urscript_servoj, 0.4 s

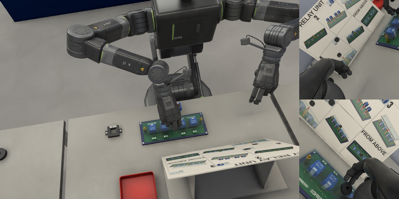R joints 132 44 -118 116 75 -59 67, 514 -147 73, 0 -1 -100, 98 18 -1, 31, tips 14 24 124, 24 70 126, 7 70 125, -10 41 64, -22 40 58. L joints 108 59 -77 121 82 -75 39, 471 184 121, 0 -1 -100, -91 42 -1, 67, tips 15 -6 124, 24 -88 125, 7 -88 126, -10 -40 66, -21 -39 60. Torso joints 188. Base. Camera 940 -235 923, -54 1 -84, 14 99 -8
servoj([2.3091, 0.7647, -2.0539, 2.0237, 1.3175, -1.0316, 1.1661]) # right
rq_move(173) # right
set_thumb([0.014, 0.024, 0.124]) # right
set_index([0.024, 0.070, 0.126]) # right
set_middle([0.007, 0.070, 0.125]) # right
set_ring([-0.010, 0.041, 0.064]) # right
set_little([-0.022, 0.040, 0.058]) # right
servoj([1.8804, 1.0369, -1.3475, 2.1072, 1.4256, -1.3139, 0.6781]) # left
rq_move(76) # left
set_thumb([0.015, -0.006, 0.124]) # left
set_index([0.024, -0.088, 0.125]) # left
set_middle([0.007, -0.088, 0.126]) # left
set_ring([-0.010, -0.040, 0.066]) # left
set_little([-0.021, -0.039, 0.060]) # left
set_torso([0.188])
set_base([0.000, 0.000, 0.0000])

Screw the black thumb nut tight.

servoj([2.1535, 0.8830, -1.9094, 1.8585, 1.7769, -0.8601, 0.0849]) # right
set_thumb([0.014, 0.023, 0.124]) # right
set_index([0.024, 0.069, 0.126]) # right
set_ring([-0.010, 0.040, 0.066]) # right
set_little([-0.022, 0.040, 0.059]) # right
servoj([1.8795, 1.0358, -1.3487, 2.1065, 1.4239, -1.3137, 0.6783]) # left
